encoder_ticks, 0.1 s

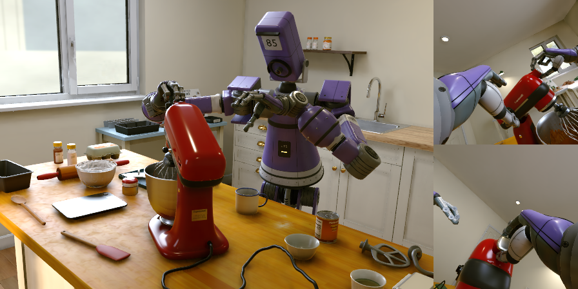R joints 89 67 -62 96 17 22 75, 584 -202 403, 62 72 -31, 24 21 95, 29, tips 16 16 124, 23 60 124, 6 60 123, -11 43 55. L joints 77 29 -46 132 12 -67 57, 505 -26 367, 68 -45 -57, -56 18 -81, 87, tips 15 4 125, 21 -96 127, 4 -100 125, -12 -101 122. Torso joints 487. Base. Camera 1748 428 587, -89 -38 -23, -40 92 3
3063,2812,1345,3137,2236,2299,2901,29,16,16,124,23,60,124,6,60,123,-11,43,55,2925,2378,1527,3547,2184,1282,2694,87,15,4,125,21,-96,127,4,-100,125,-12,-101,122,487,0,0,2048

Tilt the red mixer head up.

3269,2760,1166,3082,2125,2263,3067,14,18,56,113,22,49,120,5,51,119,-11,43,55,2936,2344,1455,3512,2085,1328,2664,86,15,4,125,21,-99,125,4,-98,125,-12,-98,122,487,0,0,2048
